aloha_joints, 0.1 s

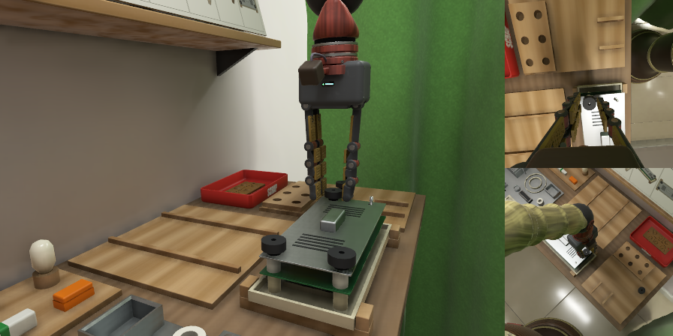R joints 28 15 38 94 0 34 102, 497 -248 905, -1 0 -100, -76 65 1, 32. Torso joints 255. Camera 705 249 1056, -16 -96 -22, -98 18 -3
[0.491, 0.262, 0.656, 1.633, 0.003, 0.594, 1.786, 0.25, 0.255]

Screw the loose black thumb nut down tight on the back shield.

[0.490, 0.261, 0.656, 1.634, -0.003, 0.594, 1.243, 0.25, 0.255]
